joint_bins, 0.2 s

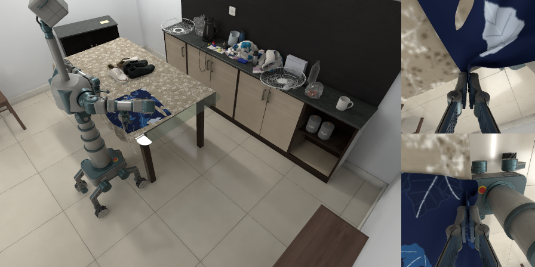R joints 88 43 -125 138 -114 67 10, 229 -163 784, -14 0 -99, -99 1 14, 2. L joints 53 69 -87 140 -118 82 -137, 229 254 784, -14 0 -99, -50 -86 7, 2. Torso joints 346. Base. Camera -393 -1645 2235, 49 50 -71, 71 -70 0

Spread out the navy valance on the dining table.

128 128 128 128 127 128 128 8 128 128 128 128 129 128 128 0 128 128 128 128
